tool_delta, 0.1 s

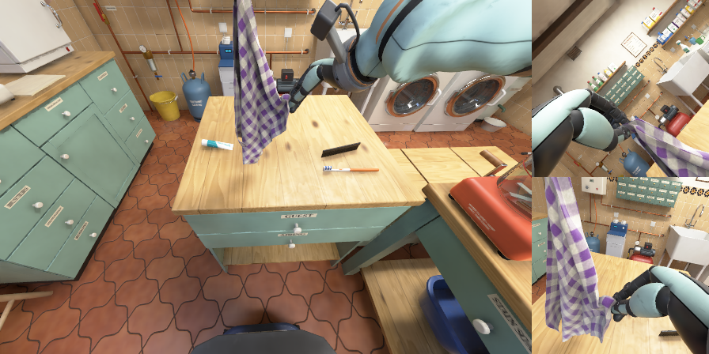R 50 169 327, -58 81 8, 14 0 99, 0, tips 12 42 104, 19 44 106, 3 36 104. L -51 16 368, 9 81 59, -12 59 -80, 0, tips 12 -40 102, 19 -49 105, 4 -50 104. Base. Head -3 34. Camera 1246, 1 76 65, 100 -1 0

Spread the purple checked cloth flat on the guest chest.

R494505480502492497500t504523489i497479490m501494496 L498506502493500499501t503485492i498514494m500506498 B500500500 E500501
